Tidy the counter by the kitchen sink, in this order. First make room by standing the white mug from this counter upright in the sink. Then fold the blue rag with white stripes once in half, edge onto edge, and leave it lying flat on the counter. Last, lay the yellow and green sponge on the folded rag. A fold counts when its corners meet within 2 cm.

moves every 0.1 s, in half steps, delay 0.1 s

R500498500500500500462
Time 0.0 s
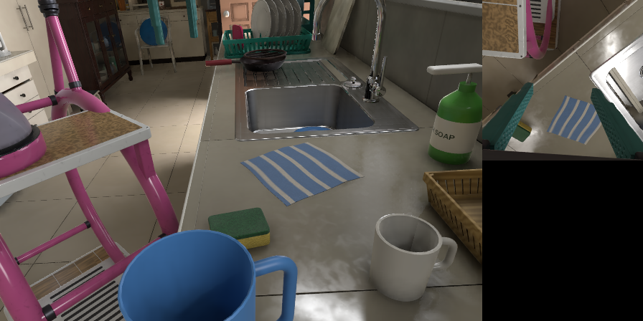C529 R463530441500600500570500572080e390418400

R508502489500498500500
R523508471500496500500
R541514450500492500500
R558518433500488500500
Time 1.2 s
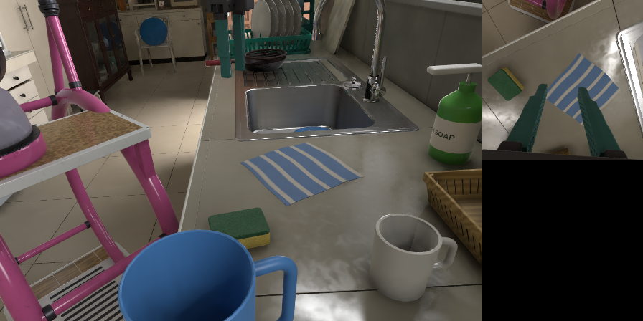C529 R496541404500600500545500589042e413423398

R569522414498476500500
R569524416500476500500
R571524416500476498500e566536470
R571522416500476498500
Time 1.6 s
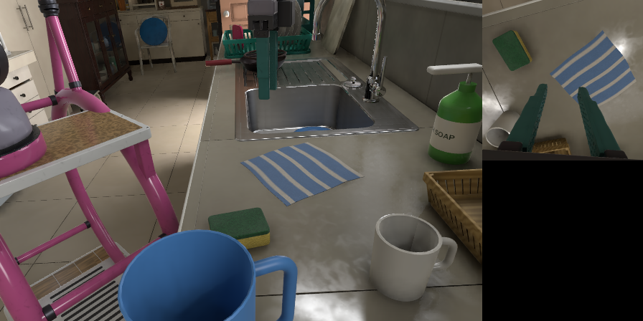C529 R511546386499600500529500596042e427430392

R570522418498478500500
R571522415498478500500
R570524418500478498500
R569524416500480498500
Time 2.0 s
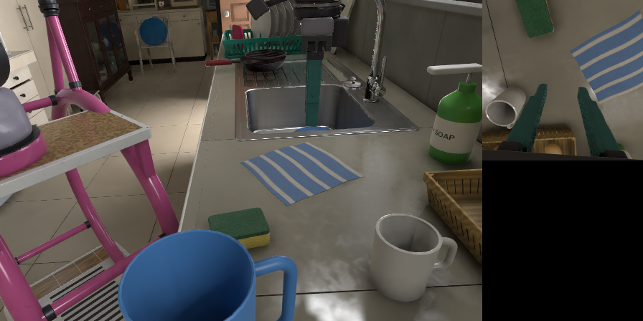C529 R526551368499600500513500599042e441439384

R568532418500482498500
R566540420500484498500
R561550425498488500500
R556556434
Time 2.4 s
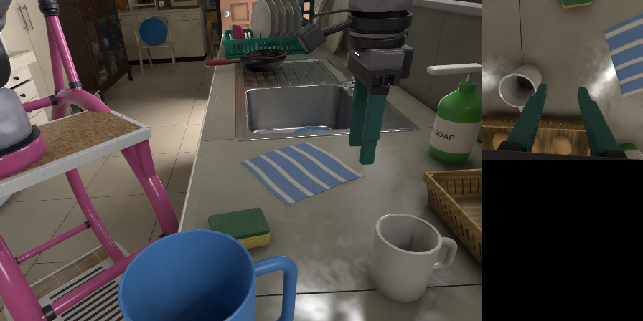C529 R541559351500600501500499600042e454452374

R543556450500498498500
R528548466
R515530482
R507512495
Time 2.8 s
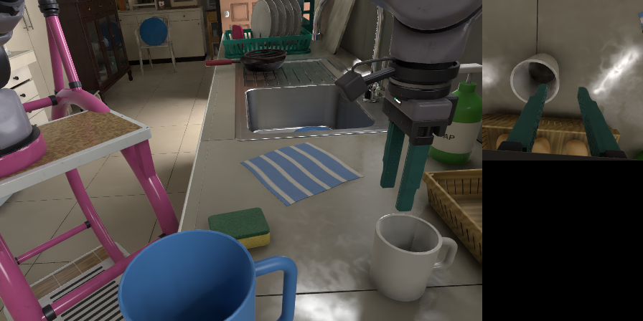C529 R549571342500600501498499600042e463466367

hold
hold
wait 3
R495494503
hold
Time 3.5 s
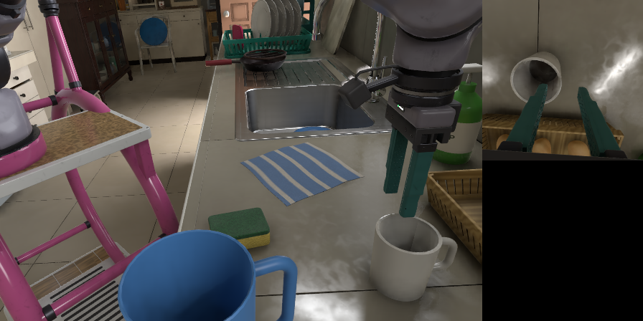C529 R550571341500600500498500600042e464468366

hold
hold
R500512500
R500530498
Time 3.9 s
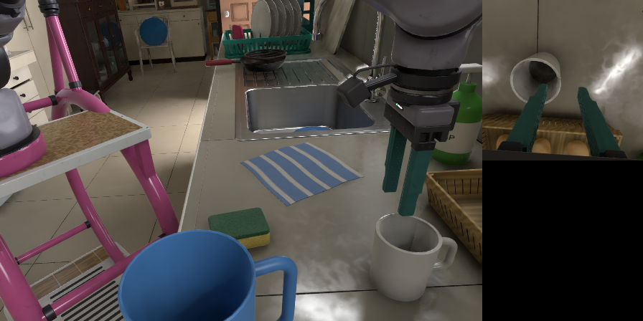C529 R549571341500600500498500600042e464467366

R498548498
R498552498498500500500
R498548498
R498534498
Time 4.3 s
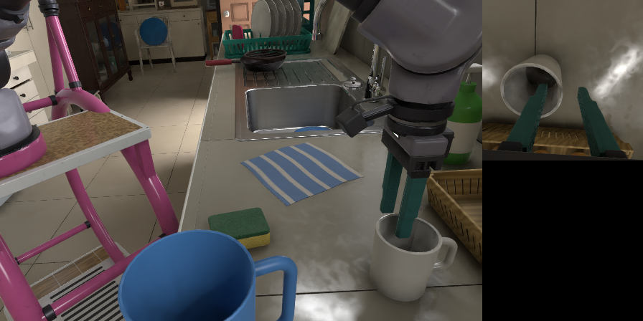C529 R549581341500600500498500600042e466472365

R498516498500500500500
hold
hold
hold
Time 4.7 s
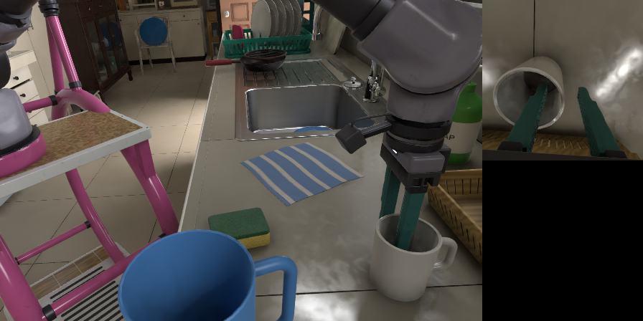C529 R549585340500600500498500600042e468475365

hold
R498498502500500500460
R498498502500500500460
R498498502500500500460
R500496502
hold
R498496502500500500482
hold
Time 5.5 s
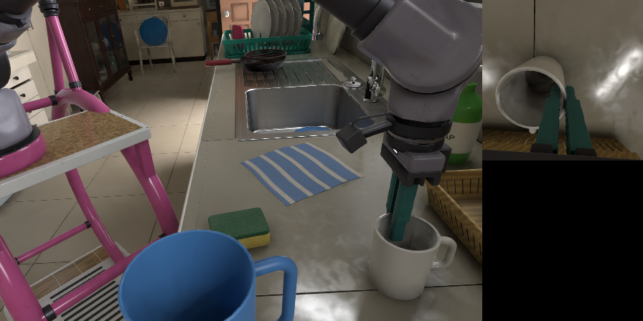C529 R550585340500600500498500600006e468475365

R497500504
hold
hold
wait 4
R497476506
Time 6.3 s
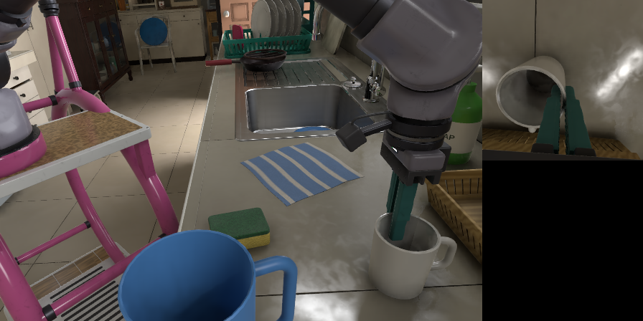C529 R550585340500600499498501600005e468474365

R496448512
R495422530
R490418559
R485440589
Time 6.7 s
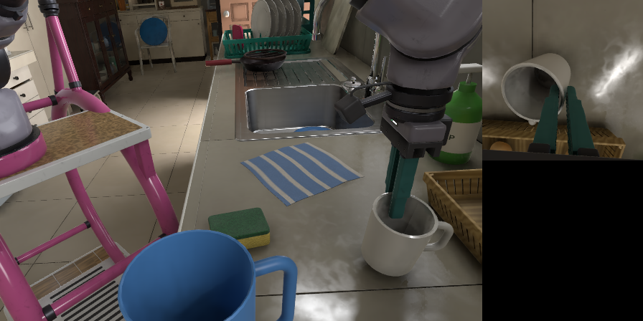C529 R549576343500600500498500600009e465470366

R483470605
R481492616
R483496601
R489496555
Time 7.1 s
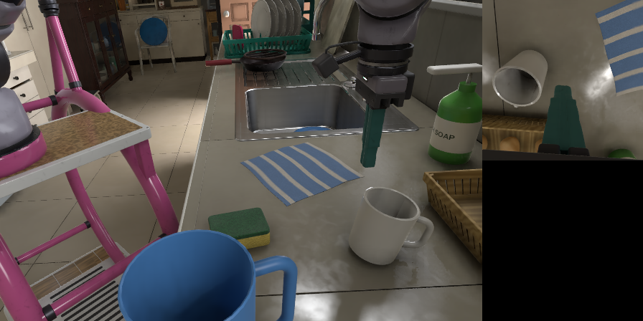C529 R546569363500600500498500600000e461460377

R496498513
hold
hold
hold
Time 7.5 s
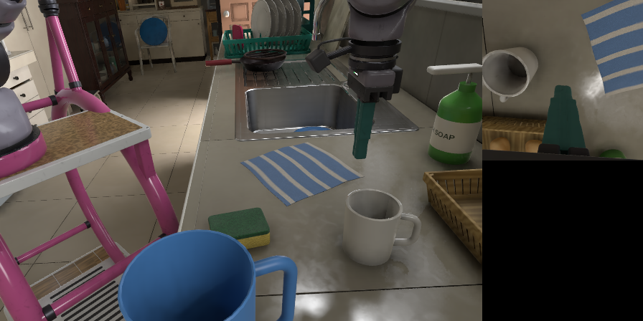C529 R545569370500600500498500600000e460458381

R496500485500500500540
R495502469500500500540
R496506453500500500540
R495506446500500498540
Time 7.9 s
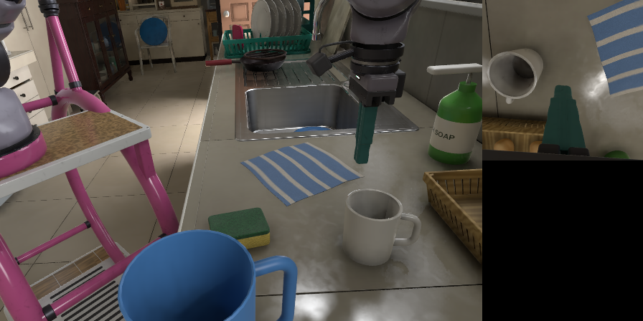C529 R545569367500600500498500600000e460459379

R496506453500500498540
R496504465500500500514
R497502483
R497498493
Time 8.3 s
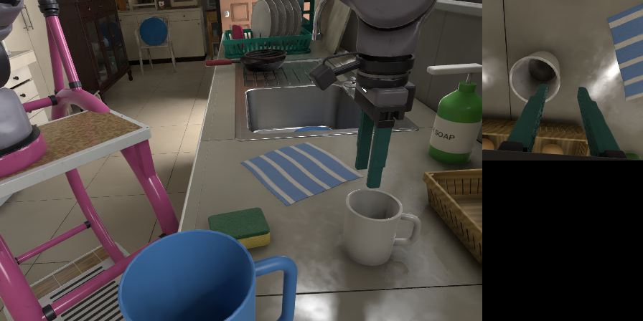C529 R544571358500600500498500600041e461460374

hold
hold
R498512502
R498530500
R496548499
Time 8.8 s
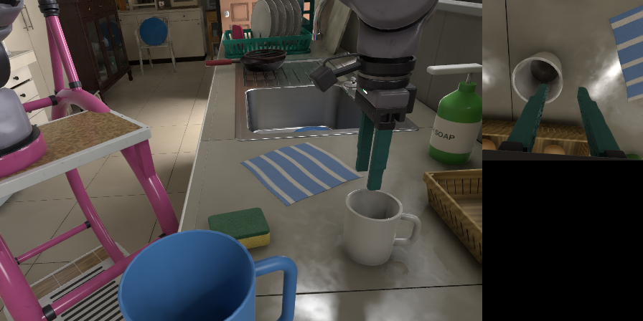C529 R544571356500600500498500600041e461461374

R496554499
R496548501
R498534502498500498500
R498518502
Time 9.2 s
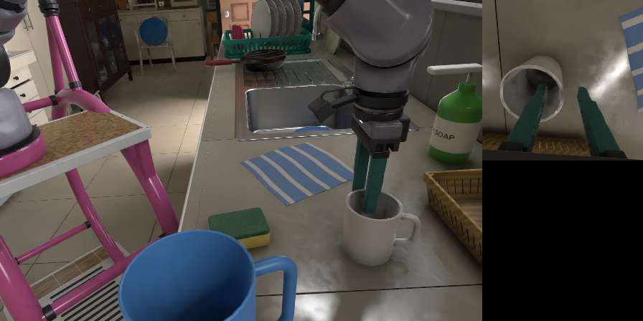C529 R544581356500600500498500600041e464465372

hold
hold
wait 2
R498496500500500500460
R498496500500500500460
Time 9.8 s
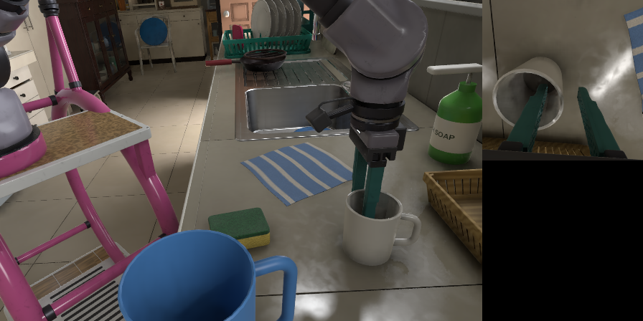C529 R544585356501600500498500600041e465466373

R500496500500500500460
R500498502500500500460
hold
hold
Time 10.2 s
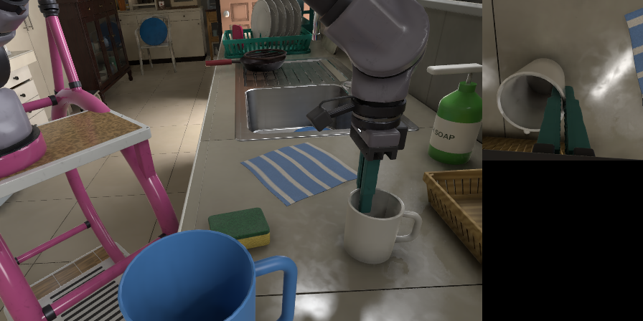C529 R544585356500600499498501600004e465466373

hold
hold
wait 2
R497476504
R496450510
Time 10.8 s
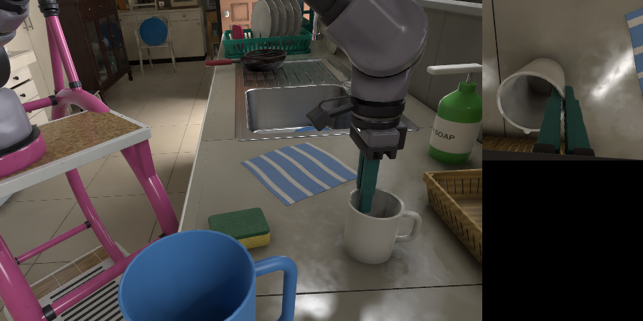C529 R544585356500600498498502600004e465466373

R495424528
R490420557
R488438587
R485466603
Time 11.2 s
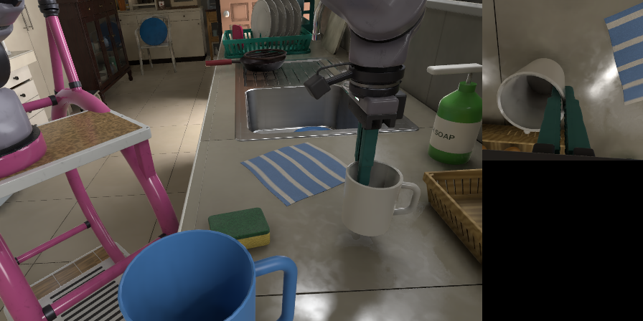C529 R543573362500600500498500600004e460459376

R483488613
R483494615
R483496617
R483496615
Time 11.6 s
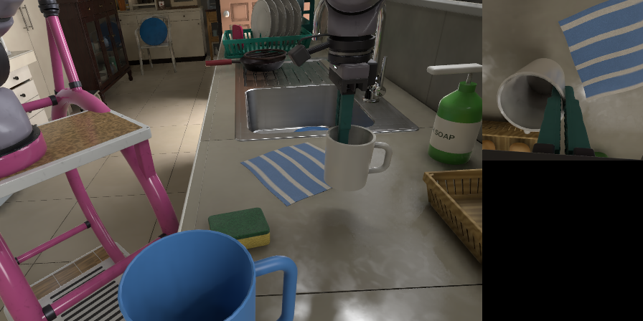C529 R540569384500600500498500600004e457454388

R483496615
R485496615
R483496617502500500500
R483496615
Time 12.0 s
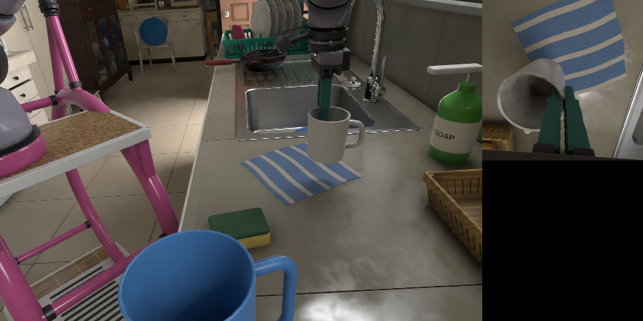C529 R536569408500600500498500600004e455452399

R483496613
R483496613
R483496613
R483494615
